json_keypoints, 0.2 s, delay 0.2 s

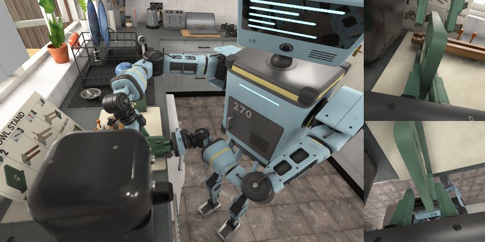R 472 -233 123, -38 21 -90, -49 -87 0, 36. L 432 -211 54, 85 -48 -21, -49 -87 0, 14. Base. Camera 724 281 708, -50 -57 -65, -78 62 5
{"right": {"points": [517.2, -258.1, 230.7, 485.8, -208.5, 122.5, 458.4, -256.8, 122.5]}, "left": {"points": [330.4, -153.2, 78.9, 424.2, -225.6, 53.5, 440.8, -196.2, 53.5]}, "base": [0.0, 0.0, 0.000]}

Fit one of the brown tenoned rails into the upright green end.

{"right": {"points": [517.5, -275.7, 274.3, 496.0, -225.9, 163.7, 461.8, -269.5, 164.6]}, "left": {"points": [330.2, -152.8, 78.6, 427.3, -219.4, 53.3, 437.2, -201.8, 53.3]}}
